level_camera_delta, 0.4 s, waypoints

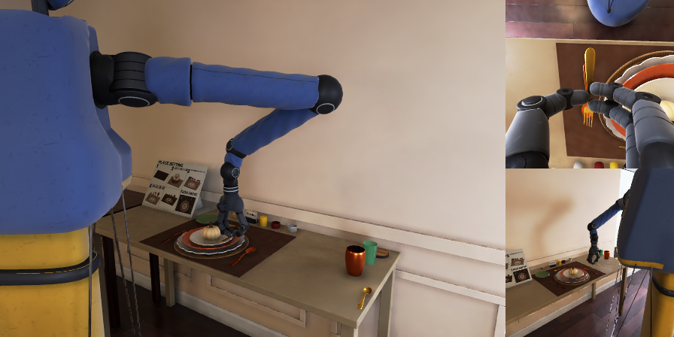R -81 561 1342, 3 100 -2, -81 4 59, 0, tips 0 -12 158, 15 10 160, -15 9 160. Base. Camera 676, 0 21 98, 100 0 0

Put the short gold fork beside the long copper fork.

R380485586501500502500t500501499i500499499m500499499 B500500500
